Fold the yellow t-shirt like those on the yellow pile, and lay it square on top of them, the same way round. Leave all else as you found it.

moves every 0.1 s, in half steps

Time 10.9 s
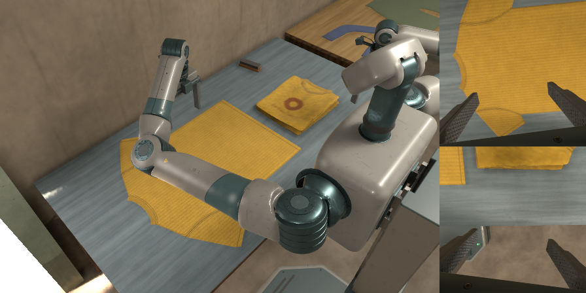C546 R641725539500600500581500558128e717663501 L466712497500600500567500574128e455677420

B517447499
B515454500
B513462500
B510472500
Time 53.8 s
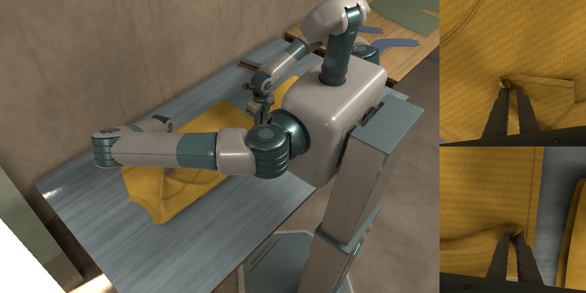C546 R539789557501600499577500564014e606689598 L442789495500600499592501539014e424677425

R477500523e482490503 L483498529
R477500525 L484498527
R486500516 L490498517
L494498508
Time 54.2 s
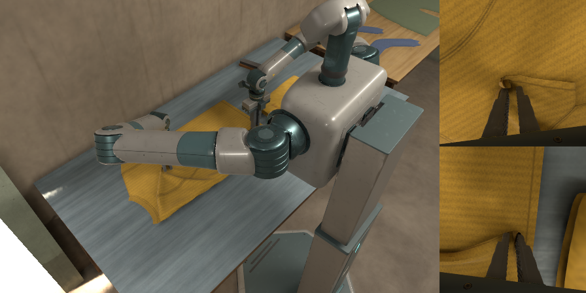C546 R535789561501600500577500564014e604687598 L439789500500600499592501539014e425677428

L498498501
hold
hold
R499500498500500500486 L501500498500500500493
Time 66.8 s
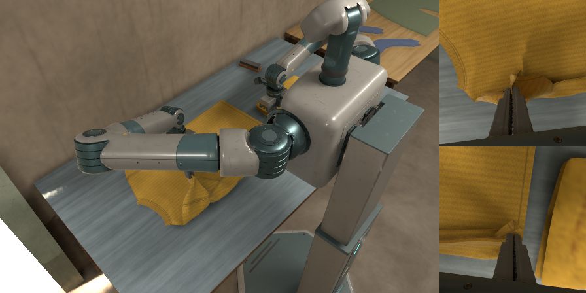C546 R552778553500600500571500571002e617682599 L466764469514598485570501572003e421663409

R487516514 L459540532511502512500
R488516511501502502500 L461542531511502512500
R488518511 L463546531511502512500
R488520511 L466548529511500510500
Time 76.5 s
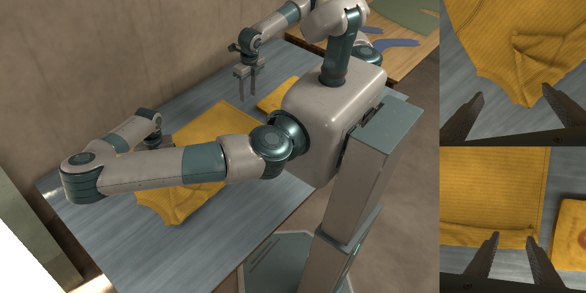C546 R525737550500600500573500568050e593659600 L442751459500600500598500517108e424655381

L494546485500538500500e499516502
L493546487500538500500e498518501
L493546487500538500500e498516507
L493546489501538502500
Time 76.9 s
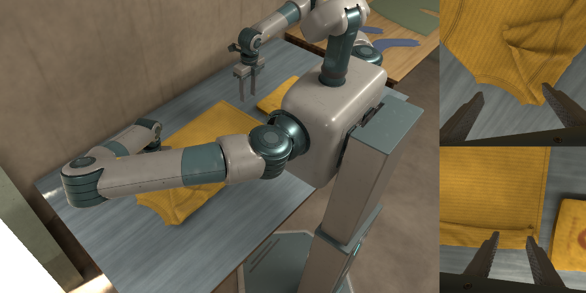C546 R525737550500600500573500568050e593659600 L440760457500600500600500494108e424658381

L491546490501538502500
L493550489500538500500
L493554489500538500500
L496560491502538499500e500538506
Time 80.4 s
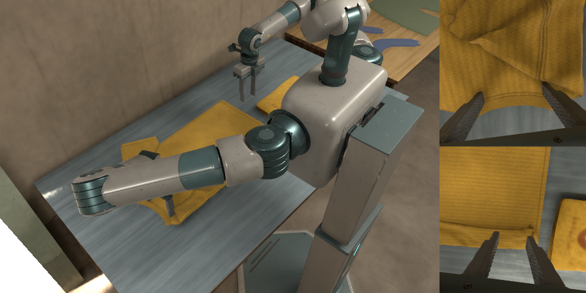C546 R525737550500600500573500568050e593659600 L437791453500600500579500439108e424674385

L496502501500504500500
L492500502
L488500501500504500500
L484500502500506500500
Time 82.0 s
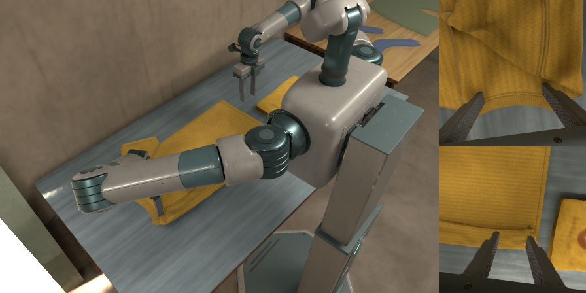C546 R525737550500600500573500568050e593659600 L427791455500600500571500429108e424673386

hold
hold
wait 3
R500504506502506499482 L502488499501500502490
R498508515502512499500 L501472502501502502490
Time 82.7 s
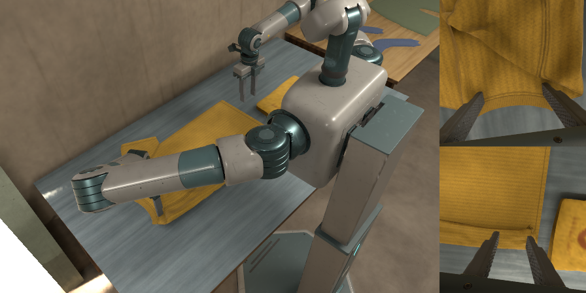C546 R525737550500600500574500567043e593659600 L427791455500600500570500429108e424673386

R494516526500522500500 L499452504501502502490
R493520535501530502500 L499438511500504500460
R492526541501536502500e511512503 L499434519500506500460
R489528544501540502500 L497436528498510501460
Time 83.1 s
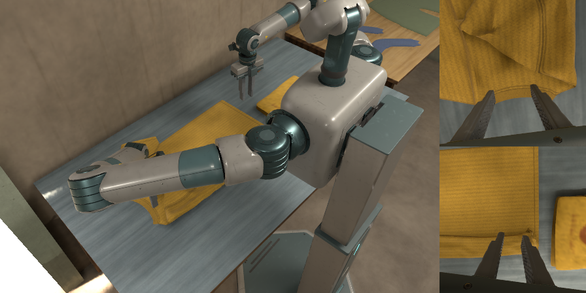C546 R523740556500600500584500555032e595661600 L426782456500600501569501428057e424668384

R488530549500542500500 L490442542498512501474
R487530551500544500500 L483448554500514500500
R486530549500544500500 L474452567500516500500
R486528547501544502500 L470456576500516500500e489478569
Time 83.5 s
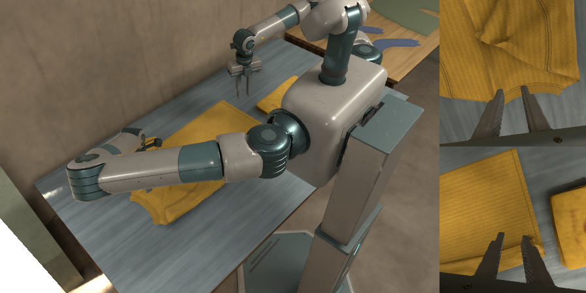C546 R521746564500600500595500531032e597664600 L424773465499600500563500422031e422664390

R485528545502542501500 L468460585500516500500
R485528545502542501500 L469466589500514500500
R486528547502542499500 L469476589500514500500
R486528547501544502500e496510499 L468484585501514502500
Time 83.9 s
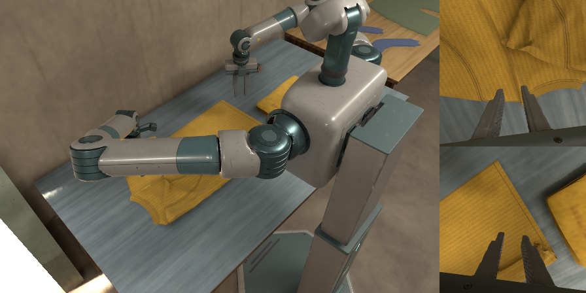C546 R518751573500600500600500505032e597667600 L418767480500600500555500417031e421661404

R486528547501544502500e491510498 L469492580501516502500
R485530545501544502500e491514498 L470494576501516502500
R485532545500544500500e489524497 L474498575500514500500
R484534543500544500500e484526496 L476500574500514500500
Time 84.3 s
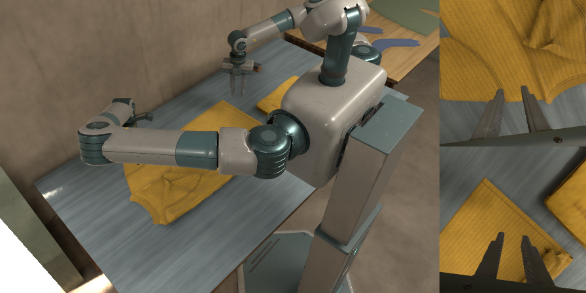C546 R515757581500600500598500479032e596670600 L412766494500600499547500412031e422663417

R483532544502542501500e484522496 L475498577502514501500
R483530544502542501500 L473498577502514501500
R483528544502542501500 L473498579501514502500
R482528542501544502500 L474500581501514502500
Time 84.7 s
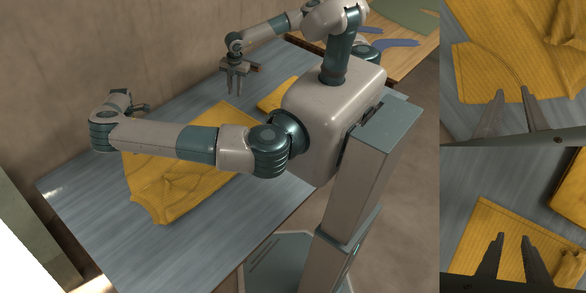C546 R512762589500600500589500454032e594673599 L407766508500600500540500408031e425666431

R482528540501540502500 L477498578501514502500e529524594
R484526535501536502500 L479498570501512502500e531520585
R487518528502530499500 L484496558501510502500
R493514520502522499500 L488496542502508501500
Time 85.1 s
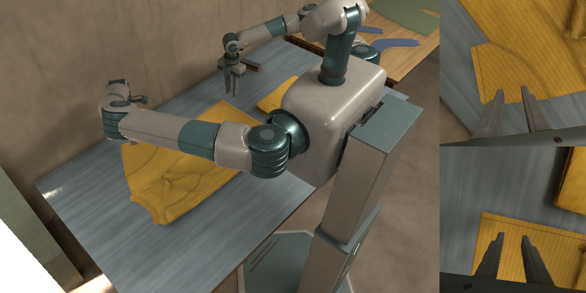C546 R508767596500600500576500435032e591676599 L403767521500600499532499405031e429669445

R496508509502514499500 L494496524
R501502502501506502500
hold
hold
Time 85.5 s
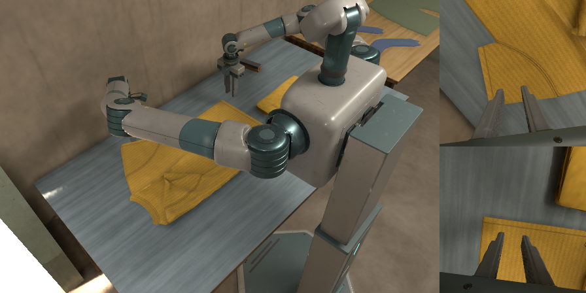C546 R508768597500600500572500430032e591677599 L402766524500600500531500405031e431670448

R499498498
hold
hold
R499498498
L501496496
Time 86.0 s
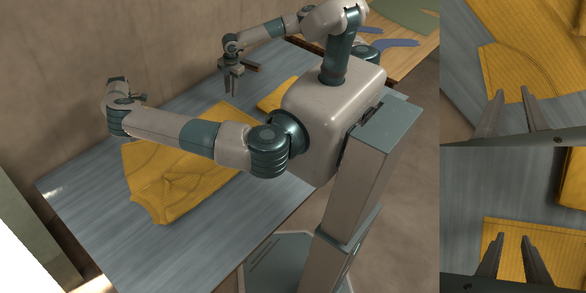C546 R508769597500600500572501431032e590677598 L402766524500600500531500405031e431670448

R499496498
hold
hold
hold
B501500500
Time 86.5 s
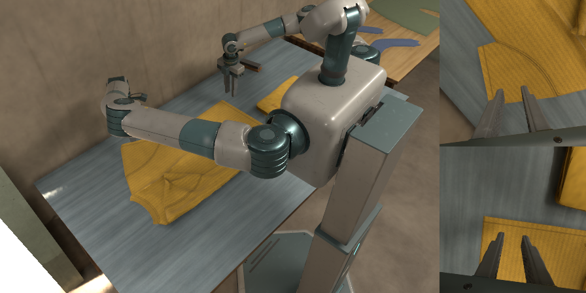C546 R508768597500600500572501431032e590677598 L402766524500600500531500405031e430670448

B507500500
B518500500
R498502501 B528500500
L495506503 B532500500
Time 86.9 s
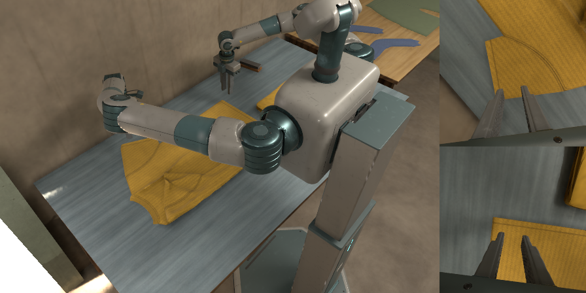C546 R501768603499600501572501431032e585677603 L396766530499600500530501405031e426670453

B529500500
B519500500
hold
hold
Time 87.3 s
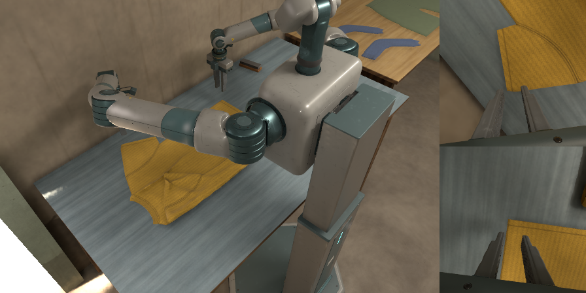C546 R496769608500600500572500431032e579677609 L390767535500600500531500405031e419669458

hold
hold
hold
hold
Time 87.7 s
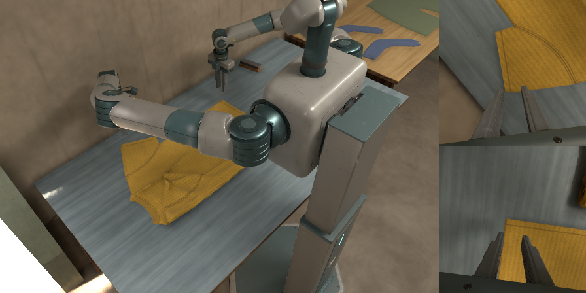C546 R496769608500600500572500431032e579677608 L391766534500600500531500405031e420670458

hold
hold
hold
hold
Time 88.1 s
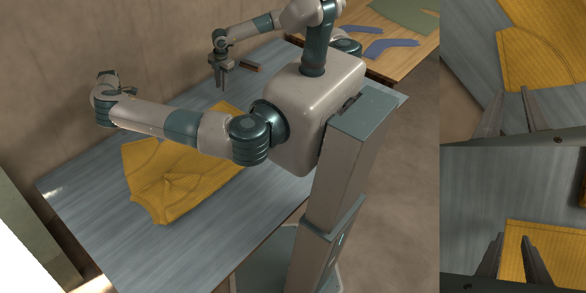C546 R497768607499600500572501431032e579677609 L391766534499600500531500405031e419670458

hold
hold
R501506498 L504506499
R503514497 L508514498
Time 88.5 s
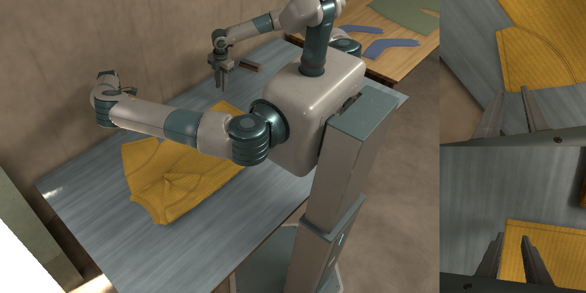C546 R496769608500600500572501431032e579677609 L391767534500600500531500405031e419670458

R504526499 L512530499500502500500
R502536501 L513542501
R502544501 L513552501500502500500
R504550499 L509554502500502500500
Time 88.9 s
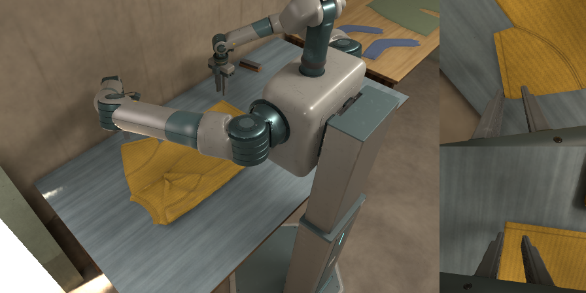C546 R497776608500600500572500431032e578681608 L393775535500600500530500404031e421674460

R503550497 L508558500500504500500
R503552497500502500500 L506558500
R501550498 L506556498
R499546498500500500500 L502548499e521538525
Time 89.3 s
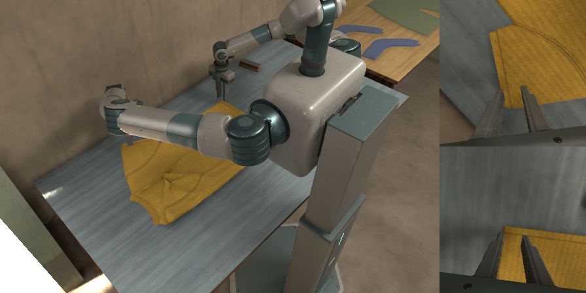C546 R497785608500600500571500430032e577686607 L394785535500600500528500404031e423682462

R499536496 L501538498e517530526
R499524498 L501528498
R501514498 L501516496
hold
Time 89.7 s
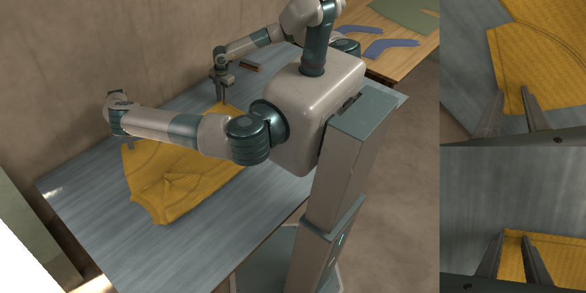C546 R497790608500600500572500430032e576689606 L394790535500600500528500404031e425685464

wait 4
R502496499
hold
hold
hold
R501498498
R503502495 L503502495
R507508494 L502508493
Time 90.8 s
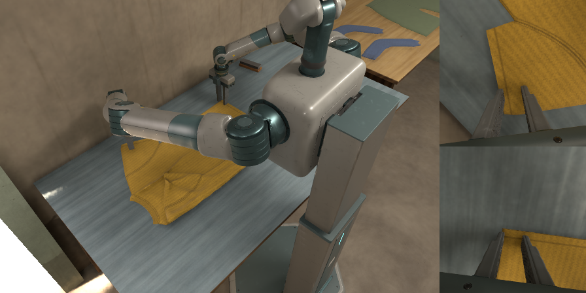C546 R497790608500600500572500430032e576689606 L394790535500600500528500404031e425685464

R507510494 L502512493
R503512497 L501512496
R501510498 L501510498
R501510498
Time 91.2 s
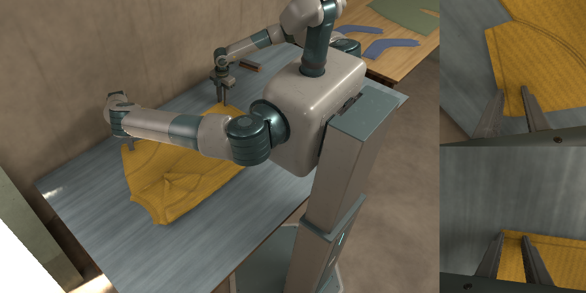C546 R498792607500600500572500430032e576690605 L394791535500600500528500404031e425687464

R501508498 L501508498
L501506498
R501506498
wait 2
R501506498500500500492 L501506498500500500492
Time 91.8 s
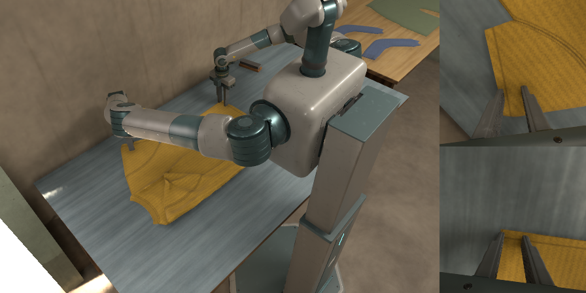C546 R498792607500600500572500430032e576690605 L394791535500600500528500404031e425687464

R505504495 L502506499
R506504492500500500492 L501506502
R508504492500500500492 L501504504500502500492
R510504491500500500492 L500506506
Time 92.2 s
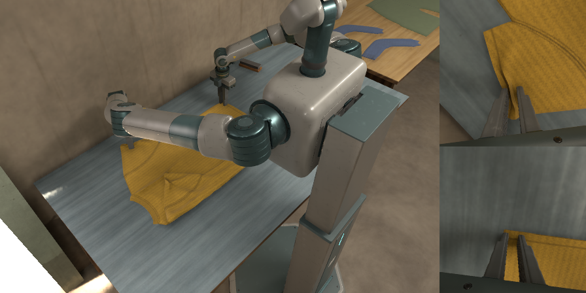C546 R498792607500600500572500430017e576690605 L394791536500600500528500404016e426687465

R510504491500500500493 L501504504500500500493
R508506492500500500495 L501504504
R508504492500500500496 L501506502500500500497
hold
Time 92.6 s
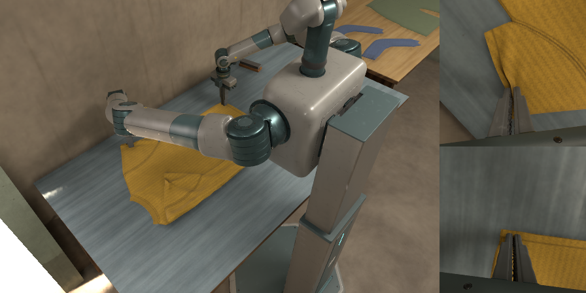C546 R499791606500600500572500430003e578690606 L393791537500600500528500404005e427688466

R505506495500500500497
L503504497
L503504497500500500497
hold
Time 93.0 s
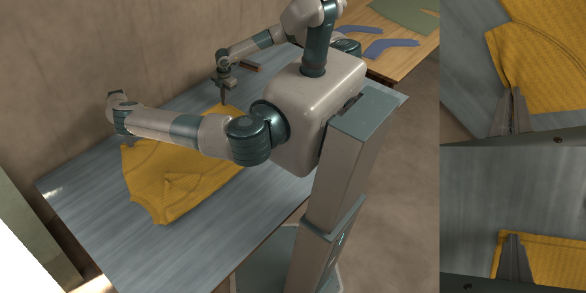C546 R500792605500600500572500430000e578690606 L393791537500600500528500404004e427688467

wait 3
R503498497
R503494497
R501488498
R501486498
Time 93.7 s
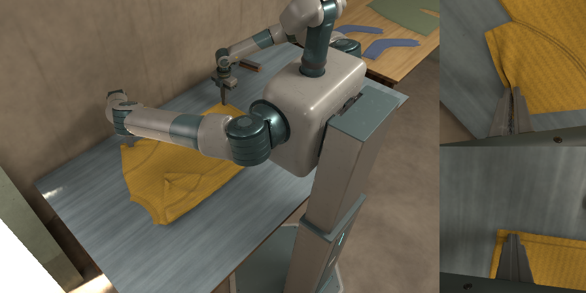C546 R500791605500600500572500430000e578689606 L393791537500600500528500404004e427688466

R499488498
hold
R499496498 L503506497
hold
hold
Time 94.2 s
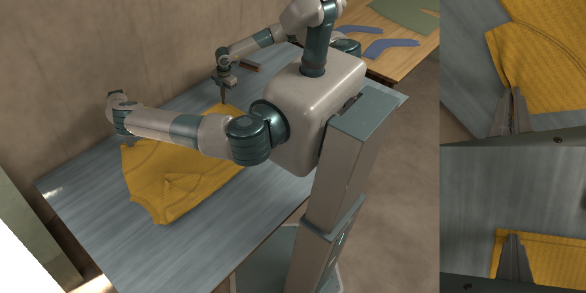C546 R500790605500600500572500430000e579689606 L393791537500600500528500404004e427688466

R499498498500500500540
R499498498500500500540
R499498498500500500534
hold
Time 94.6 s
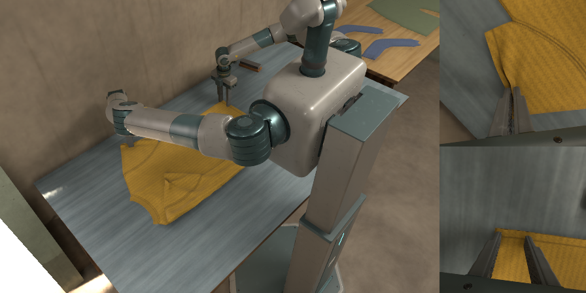C546 R500790605500600500572500430042e579689606 L393791537500600500528500404004e427688466

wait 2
R501502498
R501508498
R503512497
R501514498
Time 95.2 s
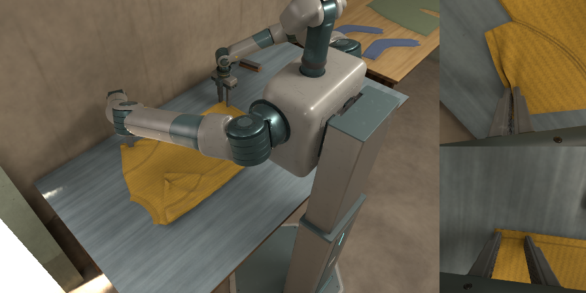C546 R500791605500600500572500430042e578689606 L393791537500600500528500404004e427688467

R501512498
R501512498
hold
R501508498
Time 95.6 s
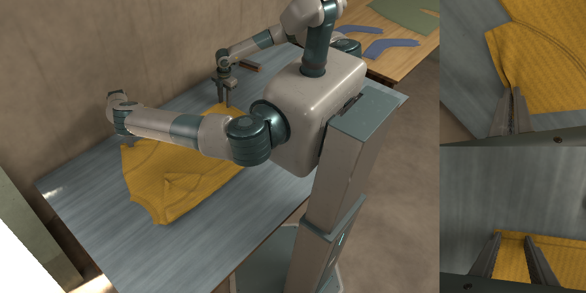C546 R500792605500600500572500430042e578690606 L393791537499600501528501404004e427688467

R501506498
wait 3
R501504498500500500497
R503504495
R503504495500500500497
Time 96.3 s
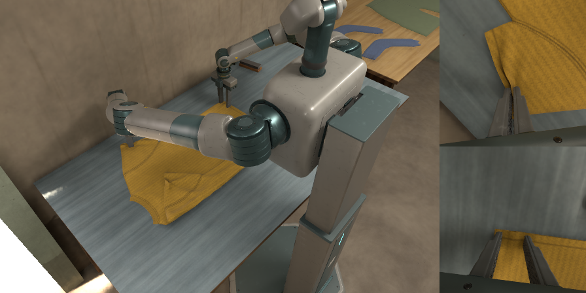C546 R500792605500600500572500430040e578690606 L393791537500600500528500404004e427688467

hold
R503506495500500500497
R505504495
R505504495500500500497
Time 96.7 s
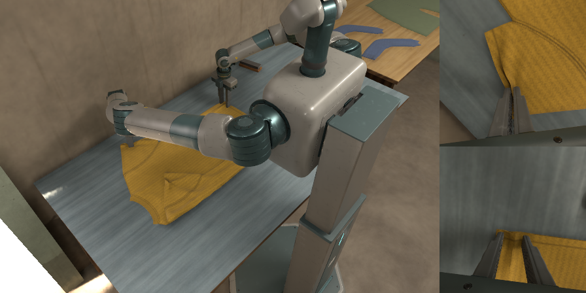C546 R500792605500600500572500430034e578690606 L393791537500600500528500404004e427688467

R505506495
R505506495500500500497
hold
R505504495498500501497
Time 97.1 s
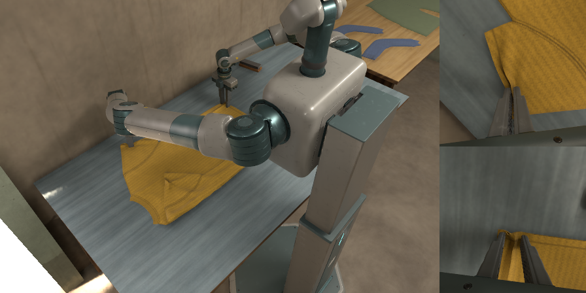C546 R501792604500600500572500430029e579690606 L393791537500600500528500404004e427688467

hold
R505506495500500500497
hold
R505506495500500500497
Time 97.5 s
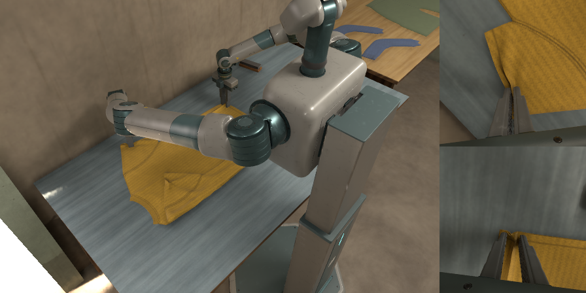C546 R501792604500600500572500430023e579690606 L393791537500600500528500404004e427688467

hold
R505504495500500500497
R507506494
R507506494500500500497
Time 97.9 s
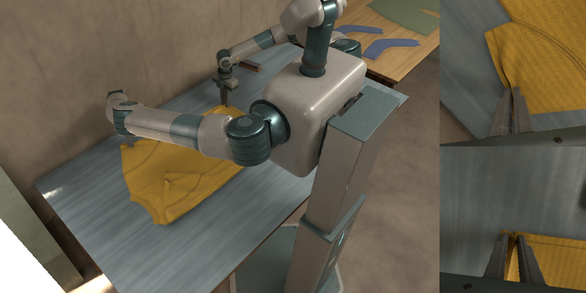C546 R501792604500600500572500430018e580690606 L393791537500600500528500404004e427688467

hold
R505504497500500500497
R505506497
R505506497500500500497
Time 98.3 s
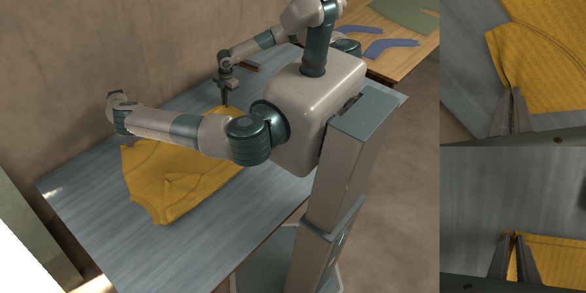C546 R502792603500600500572500430013e580690606 L393791537500600500528500404004e427688467

hold
R507506496500500500497
hold
hold
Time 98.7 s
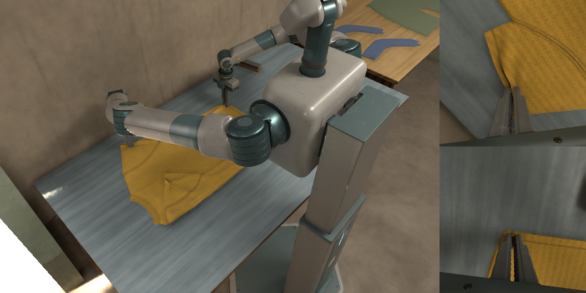C546 R502791603499600500572501430006e581690606 L393791537500600500528500404004e427688467

R505506497
R505506497499500498497
hold
hold
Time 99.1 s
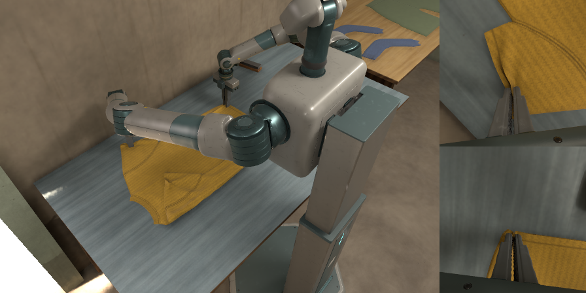C546 R502792603500600500572500430005e580690606 L393791537500600500528500404004e427688467

hold
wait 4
R505500497 L505494497500496500500
R507496496501502502500 L507482494502494499500
R507492496 L508472492504492499500
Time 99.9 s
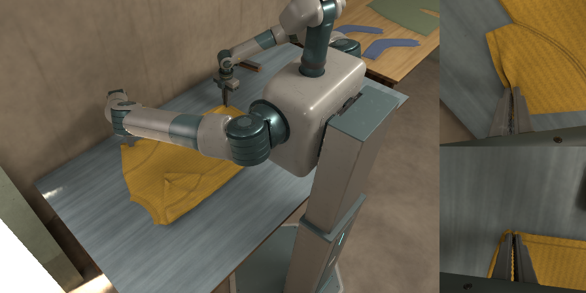C546 R502791603499600500571501430005e581690606 L394790537500600501530501405004e426687466

R507490496501500504500 L509462487504490501500
R505486495503500503500 L513458486506488500500
R503486495503500505500 L514456484507488502500
R503486495505500505500 L516454481507488502500
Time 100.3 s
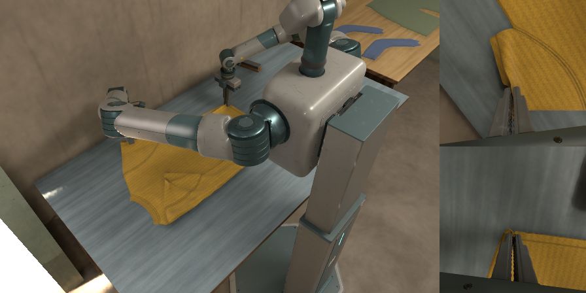C546 R503789602497600502571504430005e583689607 L395783535498600504536505407004e421681458

R505486495505500505500 L518450481507488502500e478456462
R506484492505500505500 L521450478507486502500
R506484492505500505500 L523450475507484502500
R508484490505500505500 L528450472509484502500
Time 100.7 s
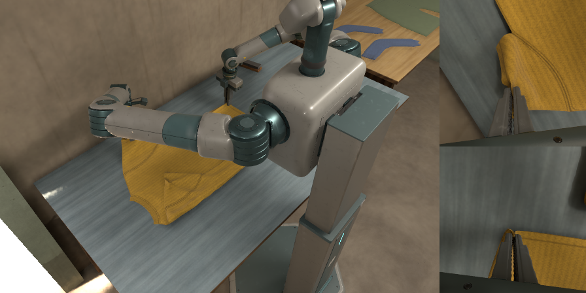C546 R504787601494600505571508430005e586687608 L399775531495600508544510411004e417672450

R508482490505500505500 L529450468509484504500
R510482489505500505500 L532448463509484504500
R511484487506500507500 L535450460507482504500
R513486486506500507500 L541452458507482504500
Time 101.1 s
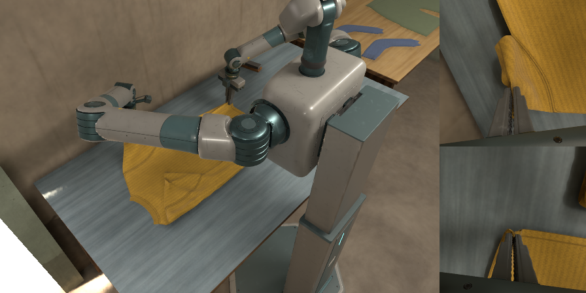C546 R505784599491599509571513431005e589686608 L404766525491599513552516416004e413665439

R513486486506500507500 L547454457507482504500e492462453
R513486488506500507500 L549458452509482504500
R515486486506500507500 L550462448510482506500
R517488485506500507500 L554466445508480506500
